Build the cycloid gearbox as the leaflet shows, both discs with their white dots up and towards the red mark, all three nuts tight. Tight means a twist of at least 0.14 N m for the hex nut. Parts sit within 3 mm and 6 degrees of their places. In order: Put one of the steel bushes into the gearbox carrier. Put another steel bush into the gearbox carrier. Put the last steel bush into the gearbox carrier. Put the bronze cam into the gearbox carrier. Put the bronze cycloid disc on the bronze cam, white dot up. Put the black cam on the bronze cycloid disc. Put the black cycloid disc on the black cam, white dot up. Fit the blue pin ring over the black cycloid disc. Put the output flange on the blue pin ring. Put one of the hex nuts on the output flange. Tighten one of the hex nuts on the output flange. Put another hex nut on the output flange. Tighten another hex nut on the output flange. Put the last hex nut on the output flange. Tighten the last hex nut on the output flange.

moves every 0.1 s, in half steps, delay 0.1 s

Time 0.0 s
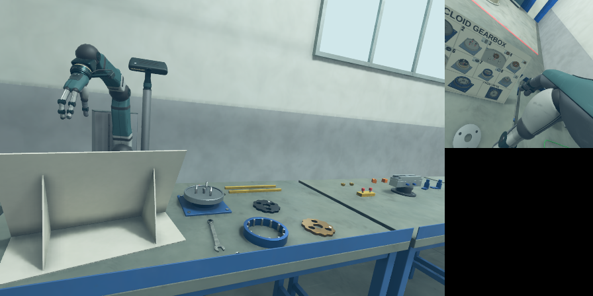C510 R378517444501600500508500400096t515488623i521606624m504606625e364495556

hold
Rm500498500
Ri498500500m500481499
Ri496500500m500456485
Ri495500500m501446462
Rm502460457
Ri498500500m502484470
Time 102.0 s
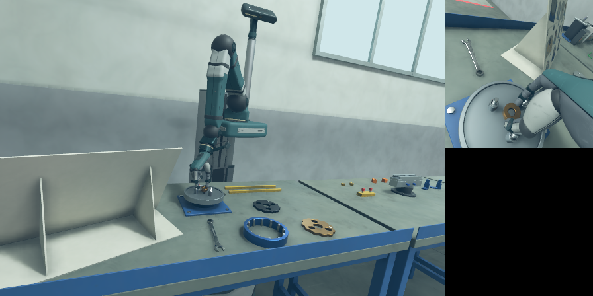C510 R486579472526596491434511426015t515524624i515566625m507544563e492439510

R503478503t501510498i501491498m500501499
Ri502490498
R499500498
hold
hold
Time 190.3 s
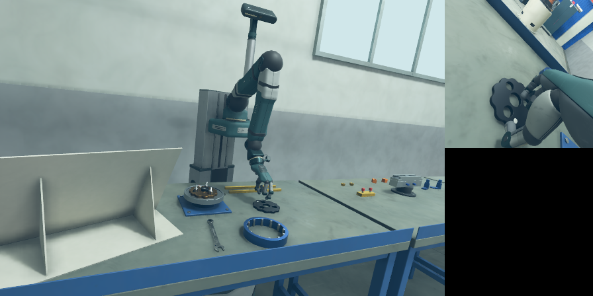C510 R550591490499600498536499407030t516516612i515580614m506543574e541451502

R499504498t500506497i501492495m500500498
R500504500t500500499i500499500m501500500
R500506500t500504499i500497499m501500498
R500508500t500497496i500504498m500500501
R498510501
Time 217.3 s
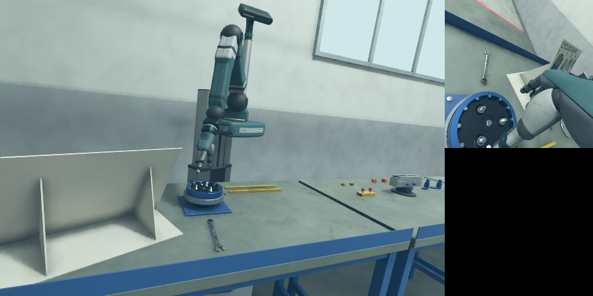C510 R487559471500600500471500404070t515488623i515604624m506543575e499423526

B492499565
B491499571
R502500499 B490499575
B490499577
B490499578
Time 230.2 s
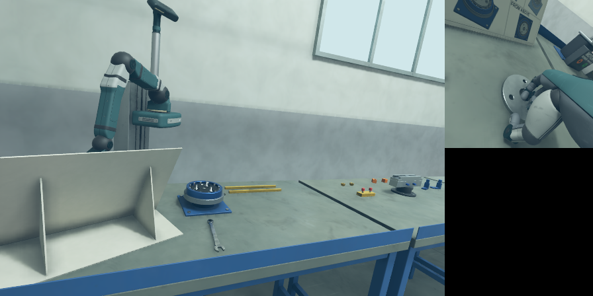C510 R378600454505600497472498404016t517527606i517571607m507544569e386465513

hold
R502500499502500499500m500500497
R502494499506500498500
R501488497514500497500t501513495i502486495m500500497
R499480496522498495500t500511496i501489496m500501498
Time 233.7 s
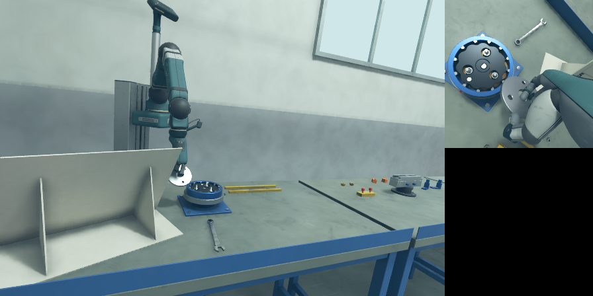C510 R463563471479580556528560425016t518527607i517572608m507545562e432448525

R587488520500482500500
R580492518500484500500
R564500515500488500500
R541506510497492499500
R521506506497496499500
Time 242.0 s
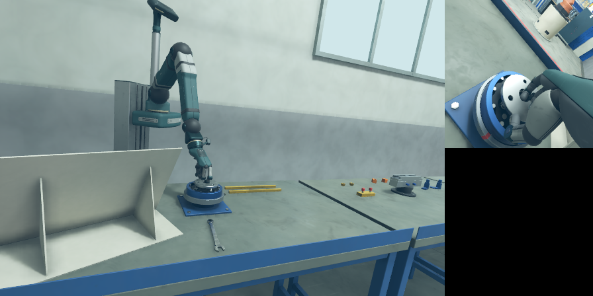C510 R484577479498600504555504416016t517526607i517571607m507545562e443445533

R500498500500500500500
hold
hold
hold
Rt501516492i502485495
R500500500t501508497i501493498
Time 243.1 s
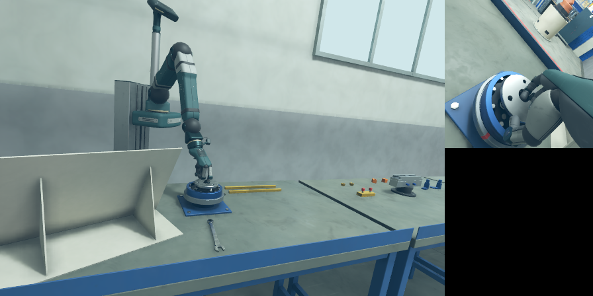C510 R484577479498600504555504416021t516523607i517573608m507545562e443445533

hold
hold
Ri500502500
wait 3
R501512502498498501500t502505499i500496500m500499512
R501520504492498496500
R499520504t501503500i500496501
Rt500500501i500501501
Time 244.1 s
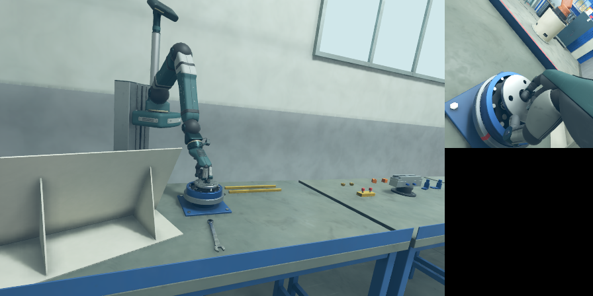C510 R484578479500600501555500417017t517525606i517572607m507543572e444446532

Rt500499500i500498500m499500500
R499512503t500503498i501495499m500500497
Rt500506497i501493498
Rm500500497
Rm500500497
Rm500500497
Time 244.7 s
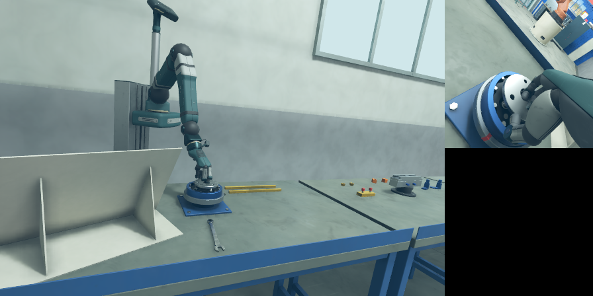C510 R484578479501600499555498417016t517526606i517571606m506544571e444446532

Rm500500497
Rm500500497
Rm500500497
Rm500500497
hold
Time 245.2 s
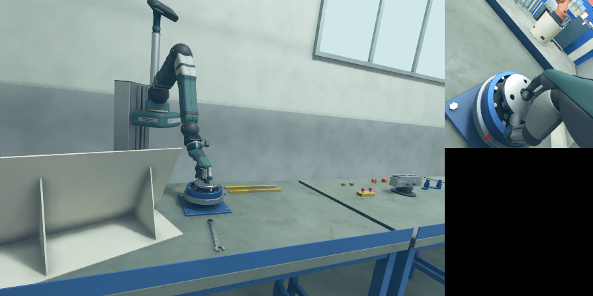C510 R484578479502600499555498417016t517526606i517571606m506544566e444446532

R501508502503500501500m500501498
R501506502
R499506503503500501500
R499504503
R497504503503502501500
hold
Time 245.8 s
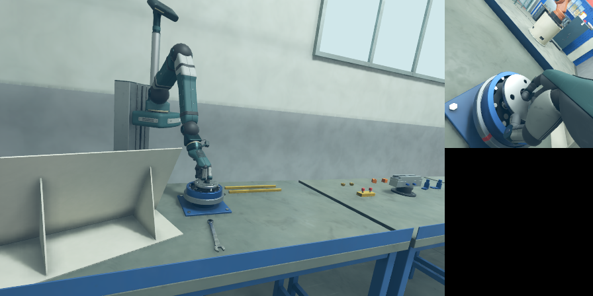C510 R484578479502600498555497417016t517526605i517571607m506545563e444446532

R497504503504502501500
hold
R496506501502502499500
R494506502502504499500
hold
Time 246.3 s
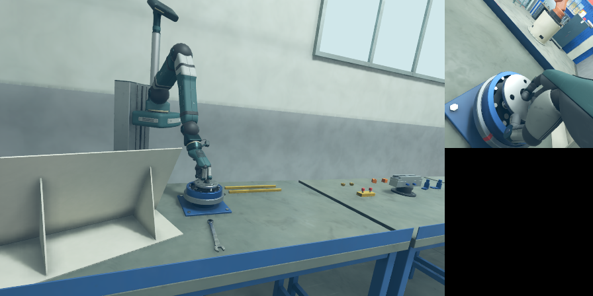C510 R484578479503600499554497416016t517526606i517571607m506545563e444446532

R494506502504502501500
hold
R496506501504504501500
hold
hold
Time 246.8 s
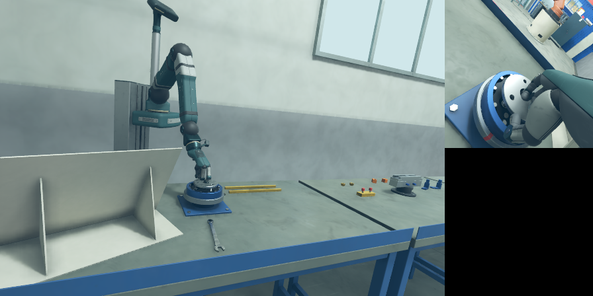C510 R484578479504600500552498415016t517526606i517571607m506545563e444446532

R496504501
R494502502503502501500
hold
R498502501502502499500t501507499i501491498m500500499
R499500503502502499500t501506499
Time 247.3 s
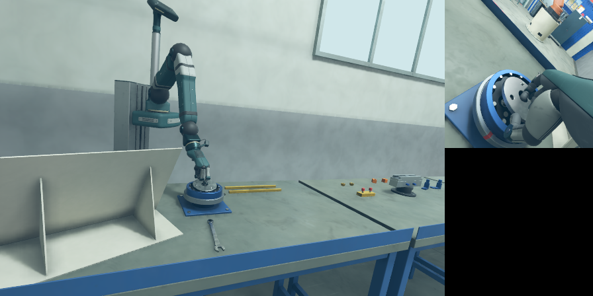C510 R483579479504600501551499414016t517527606i517571607m506545563e443446532

R497498503502502499500
Ri502490496
hold
R496500501502502499500
hold
hold
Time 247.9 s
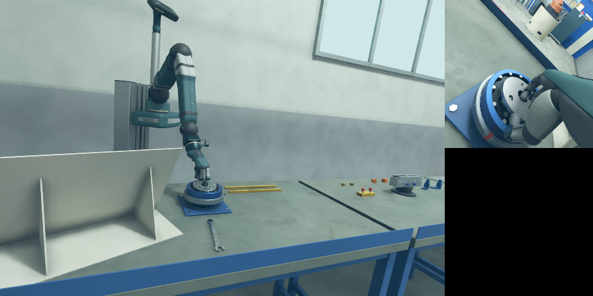C510 R483579479505600502550499413016t517527607i517571608m506545562e443446532

R497498503499502498500
hold
R497498503502502499500
hold
hold
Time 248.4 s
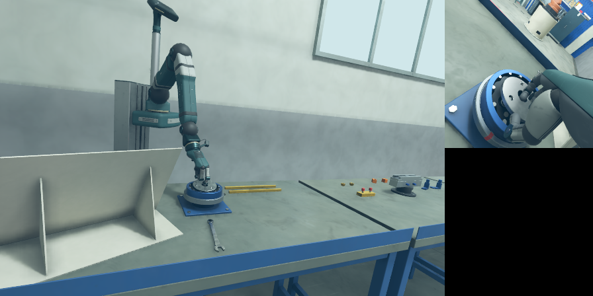C510 R483579479506600502549499413016t517527607i517571608m506545562e443446532

R497502503
R497506503
R496508501
R496510501
hold
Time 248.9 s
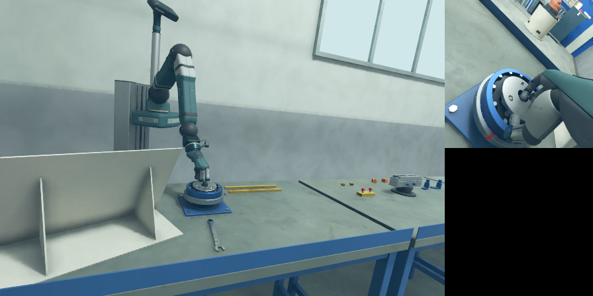C510 R483580479506600502549499413016t517526607i518570607m506545562e444447531

R499502503t502508497i501491498
hold
hold
Rt501506497i500493497
Rt500502499i500498499
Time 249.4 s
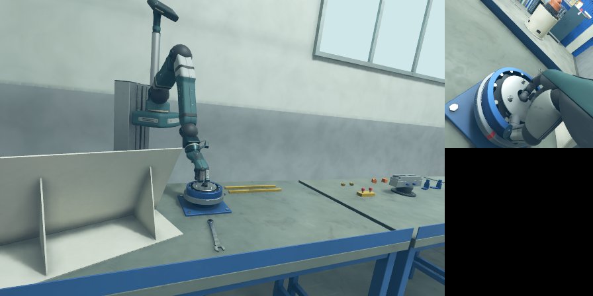C510 R483581479505600502548499413017t517526607i518570608m506545562e444448531

Rt500499500i500501500
Rt500496501i500503500
Rt500495502i500504500
Rt500496501i500502500
hold
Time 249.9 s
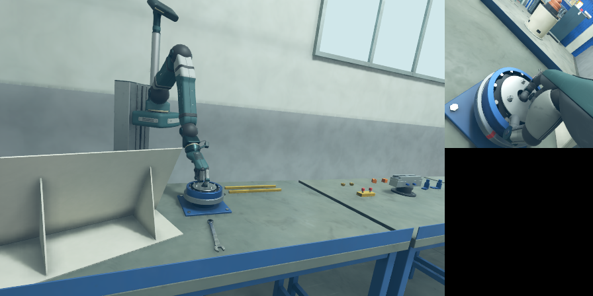C510 R483580479505600502548499413020t517524607i517573608m506545562e444448531

Rt499497500
hold
Rt499497500
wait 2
R504484505t501504500i500495500m500498512
R513468513498496501500
R537474534499486503500i500495500m500500509
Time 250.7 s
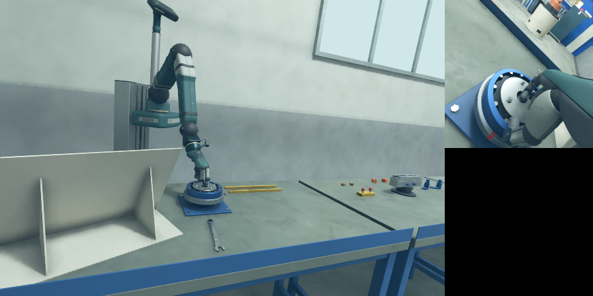C510 R484578480506600502549499413019t517523607i517571608m506543569e444447532

R561492558499476504500t500502500i500496500
R576508570497472505500
R580520575497470505500i500499500
R573534568499474503500t500500499i500497499m500500499
R562546560499478503500t500501500i500500499m499500500
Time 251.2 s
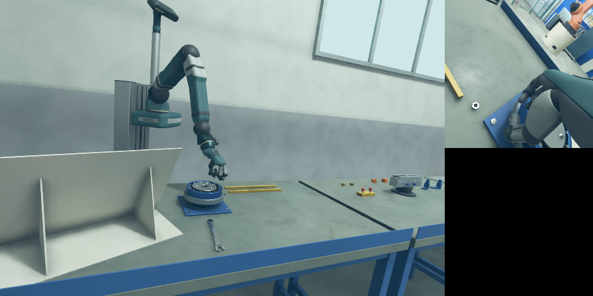C510 R501579496501600501568500427014t517526607i517567608m506544574e452445539

R540546539498486501500m500500501
R521538518500494500500i500501500m500500501
R507522508
hold
hold
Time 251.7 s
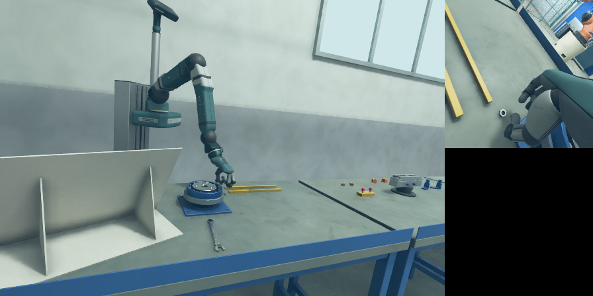C510 R508588503499600501574501433012t517527607i517567607m506544575e460454541

hold
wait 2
R503514501
R503530501498498501500
R505542503
R505546503499500498500
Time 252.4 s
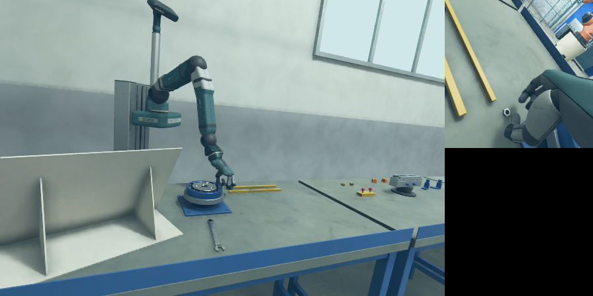C510 R508593503499600500575501433012t517527607i517567607m506544575e461456540

R503538503499500498500
R501524502
R500512500
hold
hold
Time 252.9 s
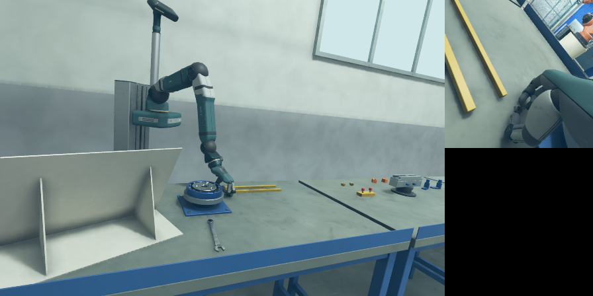C510 R509600504500600500575500434012t517527606i518566607m506544575e464464539

Rt501505500i500496501
hold
Ri501495500
Rt500502500i501495500
Ri501495500
Rt500498500i500495500
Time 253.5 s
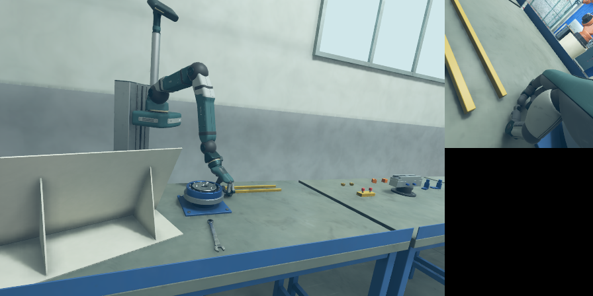C510 R509600504500600500575500433005t518532607i518561607m506544575e464464539

Rt500496500i500495500
Rt500501499i500500499m500500499
Rt500505498i500499499m500500497
Rt500507498i500499499
Rm500500497
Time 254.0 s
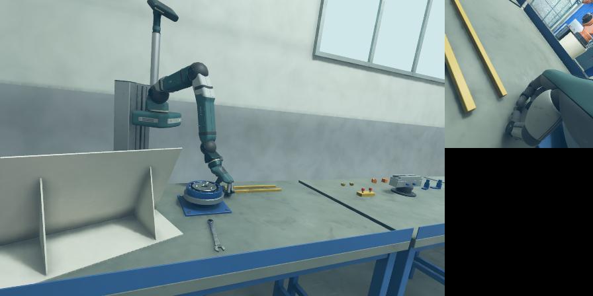C510 R509600504500600500575500434003t517532606i519557607m506544573e464464539

Rt501505498i501496498m500500497
Rm500500497
Ri501495498m500500497
hold
R500490500t500504498m500500497
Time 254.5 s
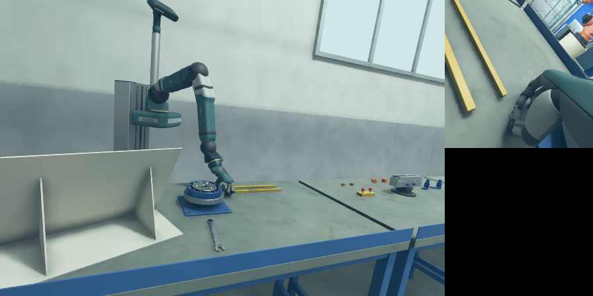C510 R509600504500600500575500434002t518534606i519558607m506544569e464464539

R500470500
R497444492500502500500m500500497
R492420482500504500500
R483414461501508502500
R472424435501512502500m500501498
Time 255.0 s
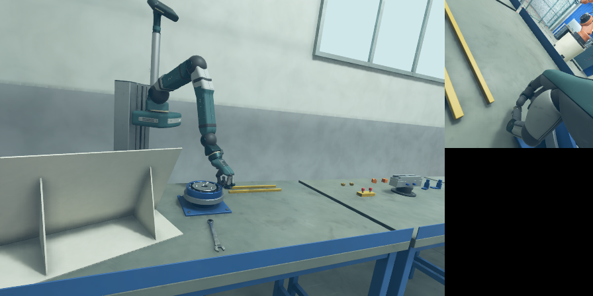C510 R508591503500600500574500433002t518534606i519558608m506544565e460454541

R465442415500516500500
R462464403500520500500
R458480400500518500500
R459490402500518500500
R465500419500514500500
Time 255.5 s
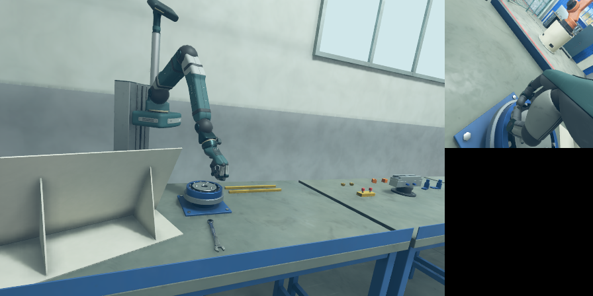C510 R499575480500600500563500422002t518534606i519558608m506545563e449447536

R473510446498508501500
R486512471498504501500
R494506489
R497502497
hold
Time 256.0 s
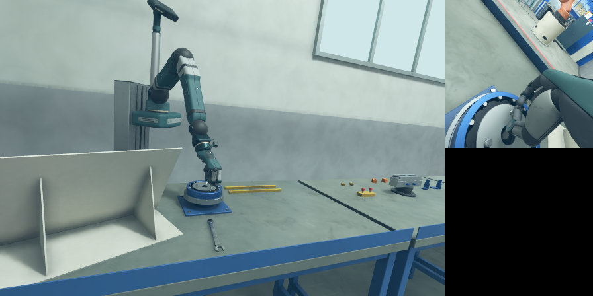C510 R494576467500600500557500418002t518534606i519558608m506545563e446451530

hold
R500506500
R500514500
R500514500
R500510500
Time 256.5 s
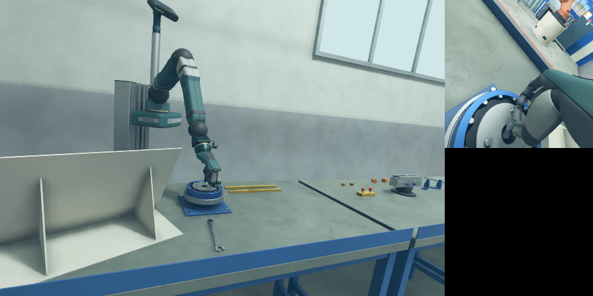C510 R494578467500600500557500418002t518534606i519558608m506545563e446453530

R500506500
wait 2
Rt500502499i500497499
Rt500500501i500499500
Rt500497501i500502500
Rt500495501i500505500
hold
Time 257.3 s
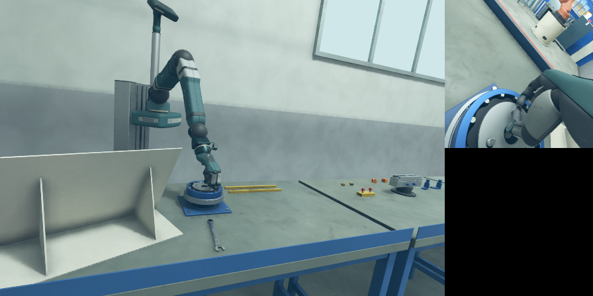C510 R494579467500600500557500418004t518533607i518558608m506545563e447454529

Rt500499499i500504500m500500502
Rm500499506
Ri500501500m500498507
Ri499501500m500499507
Rm500500505
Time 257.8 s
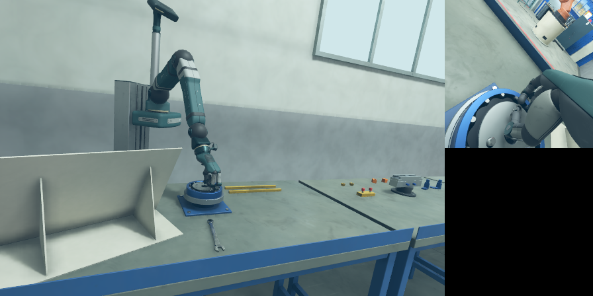C510 R494579467500600500557500418009t518530606i518564608m506543568e447454529

Rm500501504
hold
hold
hold
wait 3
R500500519500498500500
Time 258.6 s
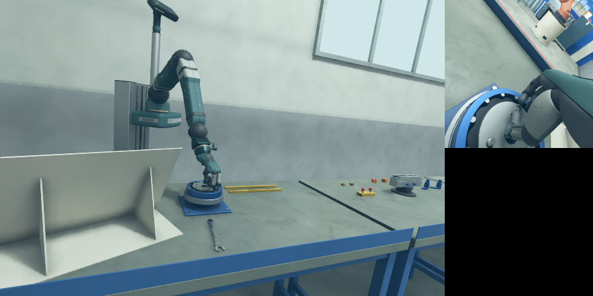C510 R494579467500600500557500418009t518530606i518565608m506544574e447454529

R501500534
R497500516
R489500493500502500500i500498499
R481500487500504500500
R477500489502504499500i500497499
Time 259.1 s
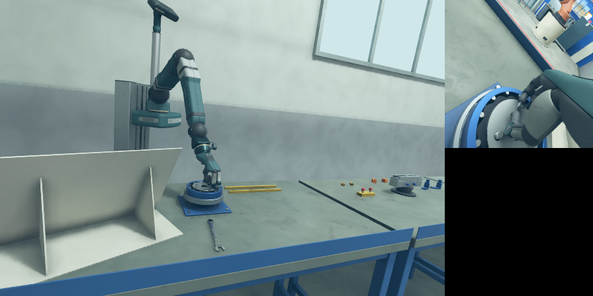C510 R493579469500600499557499418010t518530606i517566608m506544574e447452530

R496500476
R520500464i501496499
R525502479
R520500502500496500500t500501500i500500501
R522498510i500501500
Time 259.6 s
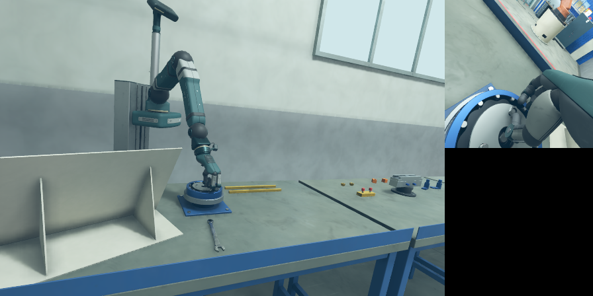C510 R494579464500600501556501417011t515528607i518563607m506544574e446455528

R524500509499496498500t504503499
R504500520
R476502535t502504498
R472498522500502500500t500501499
R480498496t499499500
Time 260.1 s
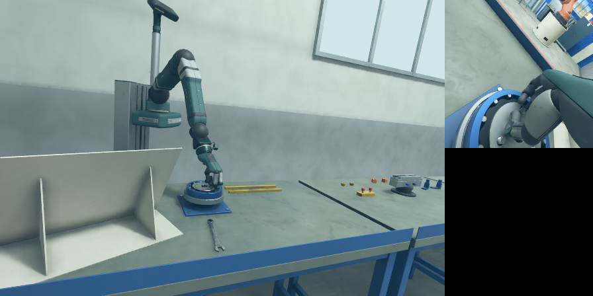C510 R494579470500600500558500418008t519531606i518564607m506544574e447453530

R480502485501504502500i499499500
R475502483500506500500i499499500
R488502470
R515500463i500496499
R528500482500498500500i500499500
